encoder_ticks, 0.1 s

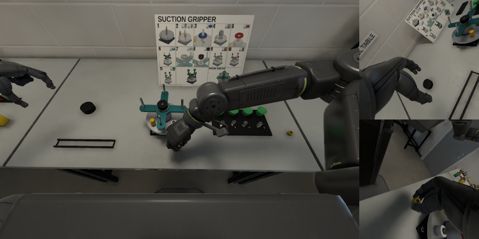R joints 95 35 -106 130 104 -44 -33, 290 3 66, 1 0 -100, -47 88 0, 11, tips 13 26 105, 20 49 106, 6 51 106, -8 34 51, -17 33 46. L joints 125 103 -99 121 100 -78 -4, 381 400 222, 0 0 -100, -91 42 0, 64, tips 12 -1 105, 20 -78 105, 5 -78 105, -9 -34 56, -18 -33 50. Torso joints 687. Base. Head 0 57. Camera 122 2 493, 54 0 -84, 0 -100 0
3127,2445,839,3523,3227,1546,1670,11,13,26,105,20,49,106,6,51,106,-8,34,51,-17,33,46,3468,3215,924,3424,3184,1155,2002,64,12,-1,105,20,-78,105,5,-78,105,-9,-34,56,-18,-33,50,687,0,0,2048,2049,2699

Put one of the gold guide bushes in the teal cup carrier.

3201,2458,919,3513,3329,1492,1712,0,14,36,102,19,44,105,5,46,104,-8,34,49,-17,33,45,3468,3214,925,3424,3184,1155,2003,65,12,-1,105,19,-78,105,5,-78,105,-9,-34,56,-18,-33,50,686,0,0,2048,2048,2699
